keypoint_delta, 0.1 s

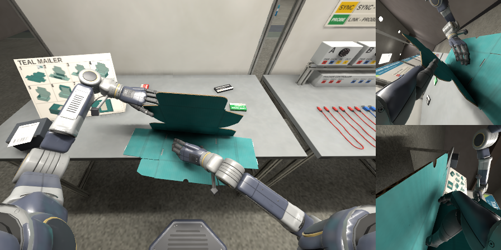R 3 525 327, -5 55 84, -100 -6 -2, 96, tips 13 -10 122, 20 99 126, 4 107 125, -13 107 122, -28 104 102. L -157 410 445, 46 84 28, -86 35 37, 29, tips 56 -104 74, 28 -143 98, 4 -153 102, -18 -144 97, -39 -122 87. Base. Head 0 49. Camera 1400, 0 75 66, 100 0 0

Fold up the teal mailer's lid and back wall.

R502505503489502497516506499t506502501i503492502m500499500r500500500 L494495536504498499496501502t499500500i501500501m500500500l500498497 B500500500 E500500
